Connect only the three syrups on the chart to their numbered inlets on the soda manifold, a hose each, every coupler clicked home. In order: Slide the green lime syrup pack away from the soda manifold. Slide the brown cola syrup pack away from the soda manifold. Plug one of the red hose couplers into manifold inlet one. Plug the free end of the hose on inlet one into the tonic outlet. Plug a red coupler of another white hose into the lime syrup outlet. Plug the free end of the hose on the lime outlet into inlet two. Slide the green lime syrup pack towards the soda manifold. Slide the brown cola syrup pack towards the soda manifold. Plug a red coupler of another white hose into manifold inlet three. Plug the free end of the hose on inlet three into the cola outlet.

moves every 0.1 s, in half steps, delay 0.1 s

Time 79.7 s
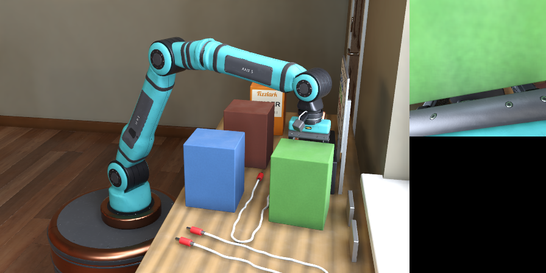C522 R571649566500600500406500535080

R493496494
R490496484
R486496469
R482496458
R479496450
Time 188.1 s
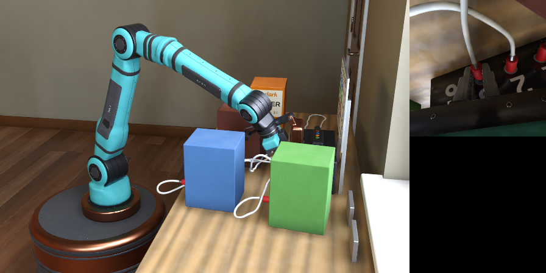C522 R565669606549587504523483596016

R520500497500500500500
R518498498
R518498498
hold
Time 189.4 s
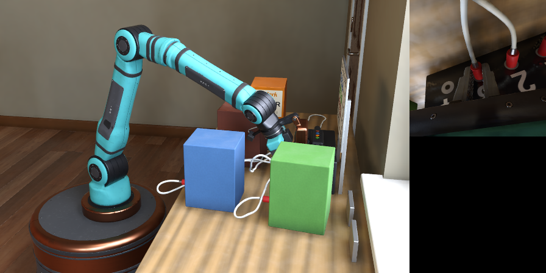C522 R568669605549587505523482596016

hold
hold
R496494501
R484486502
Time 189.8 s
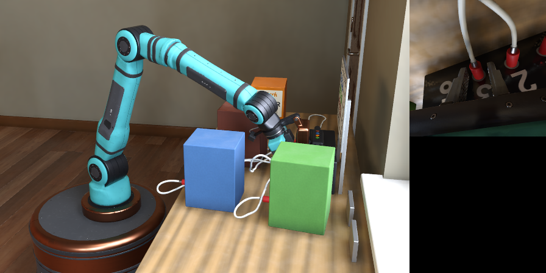C522 R569669605549587505523482596033

R472476503
R462460503
R459446501
R463434499
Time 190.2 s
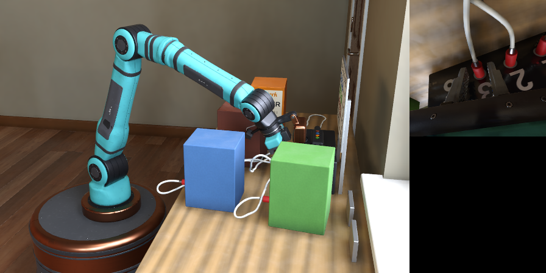C522 R566666605549587505523482596033

R467432498
R477448497
hold
hold
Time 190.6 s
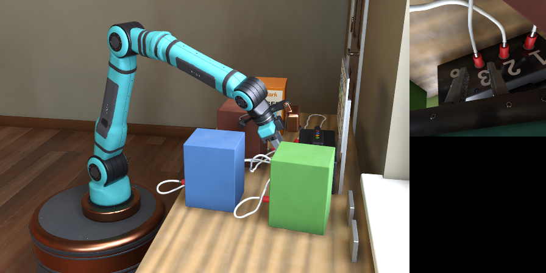C522 R561656605549587505523482596033

hold
R499470513499498502540
R500444527499498506540
R502432561497496515540
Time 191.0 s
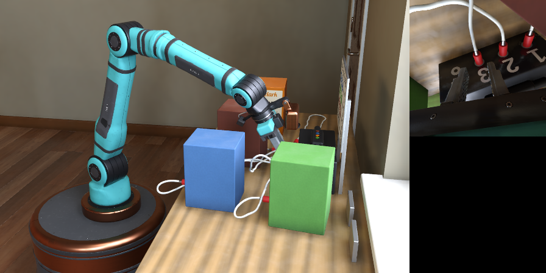C522 R560655605549587505523482596039

R506440595497494523540
R508460625497492530524
R510474641495492534500
R510488647496494536500
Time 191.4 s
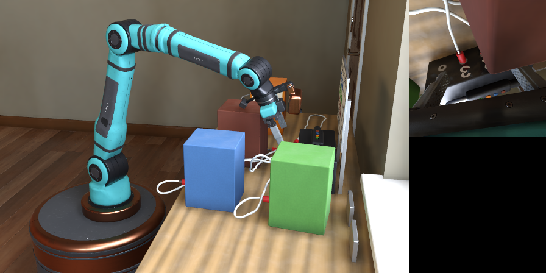C522 R561646617539592505521486597103

R508496650494494538500
R508502652496494538500
R507508650495494536500
R506518638497496533500
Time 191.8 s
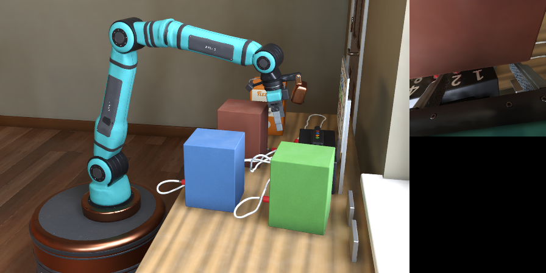C522 R563645641519598502520494598103

R506532619496496529500
R504554581498498521500
R503574546
R499584516
